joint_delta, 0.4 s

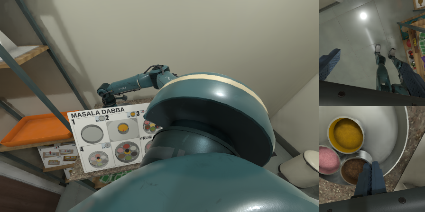R joints 67 54 -87 73 -98 71 -45, 507 -395 901, 0 0 -100, -90 43 0, 3. L joints -26 133 34 95 128 -87 26, 439 330 1263, 0 0 -100, 0 -100 0, 110. Torso joints 508. Base. Head -66 43. Camera 63 -76 1442, 30 -67 -68, -91 -41 0

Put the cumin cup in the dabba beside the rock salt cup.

R488492498487497485497497 B500500500 E501500
